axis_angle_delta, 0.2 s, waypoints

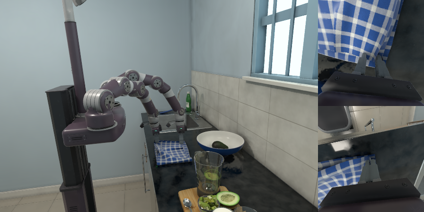R 345 279 938, 9 17 -98, -2 98 17, 3. L 519 250 920, 0 -12 -99, 10 99 -12, 28. Camera 213 -1038 1513, 12 96 -24, 99 -14 -6

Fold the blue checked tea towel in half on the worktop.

right position: 0.0 0.0 0.0; gripper: 0.6
left position: 0.0 0.0 0.0; rotation: 1.00 -0.03 0.00 2.2
